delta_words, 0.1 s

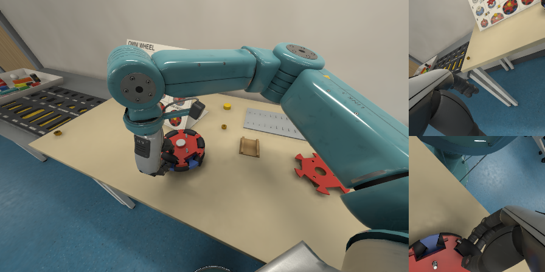R -97 294 220, 12 82 57, -38 57 -73, 19, tips 15 30 125, 24 64 125, 6 63 125. L -478 209 -78, 0 100 0, 22 0 -98, 96, tips 15 13 123, 24 -101 126, 6 -106 125. Base. Head -23 44. Camera 382, 0 70 72, 100 0 0

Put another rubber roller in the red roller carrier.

R left 1 down 1 away 1 tipaway 0 close 15t501507499i499497499m500497499 L right 0t500500500i500496498m500500500 B500500500 E501500
